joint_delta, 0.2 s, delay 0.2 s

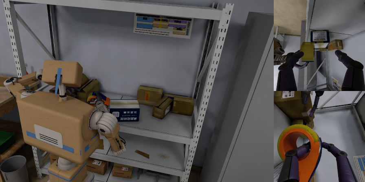R joints 23 7 -44 128 -5 -46 33, 422 53 257, 70 71 4, 9 -14 99, 20, tips 0 -24 146, 0 12 145. L joints 81 74 -62 123 -48 15 -1, 420 215 231, 42 -74 -53, 87 49 0, 90, tips 0 53 146, 0 -53 147. Torso joints 486. Base. Camera -759 -724 976, 85 31 -43, 37 -92 7

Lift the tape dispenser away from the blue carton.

R534493508513474461537485t500530486i500465479 L500499500500500500500501t500500500i500500500 B500500500
